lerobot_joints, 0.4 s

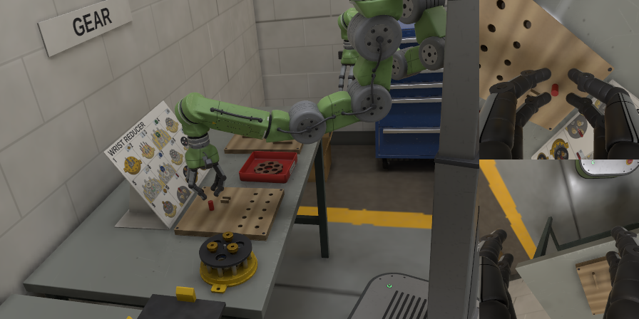R joints 31 -37 92 63 105 165 -16, 377 -372 144, 0 0 -100, 0 100 0, 126, tips 18 -74 147, 18 74 147, -18 74 147, -18 -74 147. L joints 34 5 58 48 122 144 -39, 479 466 96, -1 1 -100, 61 79 0, 20, tips 19 18 147, 18 -18 147, -18 -18 147, -18 18 147. Torso joints 768. Base. Camera -330 1333 761, 55 -71 -44, -82 -56 -14
{"right_j1.pos": 30.6, "right_j2.pos": -37.1, "right_j3.pos": 92.0, "right_j4.pos": 63.4, "right_j5.pos": 105.0, "right_j6.pos": 164.7, "right_j7.pos": -15.6, "right_grip.pos": 100, "right_thumb_x.pos": 18.4, "right_thumb_y.pos": -73.8, "right_thumb_z.pos": 146.7, "right_index_x.pos": 18.4, "right_index_y.pos": 73.7, "right_index_z.pos": 146.7, "right_middle_x.pos": -18.4, "right_middle_y.pos": 73.7, "right_middle_z.pos": 146.7, "right_ring_x.pos": -18.4, "right_ring_y.pos": -73.7, "right_ring_z.pos": 146.7, "left_j1.pos": 33.7, "left_j2.pos": 5.4, "left_j3.pos": 57.6, "left_j4.pos": 47.9, "left_j5.pos": 122.1, "left_j6.pos": 144.3, "left_j7.pos": -39.0, "left_grip.pos": 16, "left_thumb_x.pos": 18.7, "left_thumb_y.pos": 18.0, "left_thumb_z.pos": 146.8, "left_index_x.pos": 18.4, "left_index_y.pos": -17.9, "left_index_z.pos": 146.7, "left_middle_x.pos": -18.4, "left_middle_y.pos": -18.2, "left_middle_z.pos": 146.6, "left_ring_x.pos": -18.4, "left_ring_y.pos": 17.8, "left_ring_z.pos": 146.7, "t1.pos": 768.4, "forward.pos": 0.0, "left.pos": 0.0, "turn_left.pos": 0.0}

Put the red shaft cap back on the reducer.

{"right_j1.pos": 30.7, "right_j2.pos": -37.4, "right_j3.pos": 92.2, "right_j4.pos": 63.5, "right_j5.pos": 105.1, "right_j6.pos": 164.7, "right_j7.pos": -15.7, "right_grip.pos": 100, "right_thumb_x.pos": 18.4, "right_thumb_y.pos": -73.8, "right_thumb_z.pos": 146.7, "right_index_x.pos": 18.4, "right_index_y.pos": 73.6, "right_index_z.pos": 146.7, "right_middle_x.pos": -18.4, "right_middle_y.pos": 73.6, "right_middle_z.pos": 146.7, "right_ring_x.pos": -18.4, "right_ring_y.pos": -73.6, "right_ring_z.pos": 146.7, "left_j1.pos": 26.7, "left_j2.pos": 14.7, "left_j3.pos": 40.3, "left_j4.pos": 53.8, "left_j5.pos": 126.6, "left_j6.pos": 139.1, "left_j7.pos": -2.6, "left_grip.pos": 15, "left_thumb_x.pos": 18.7, "left_thumb_y.pos": 18.0, "left_thumb_z.pos": 146.8, "left_index_x.pos": 18.4, "left_index_y.pos": -17.6, "left_index_z.pos": 146.6, "left_middle_x.pos": -18.4, "left_middle_y.pos": -18.5, "left_middle_z.pos": 146.6, "left_ring_x.pos": -18.4, "left_ring_y.pos": 17.9, "left_ring_z.pos": 146.6, "t1.pos": 768.4, "forward.pos": 0.0, "left.pos": 0.0, "turn_left.pos": 0.0}
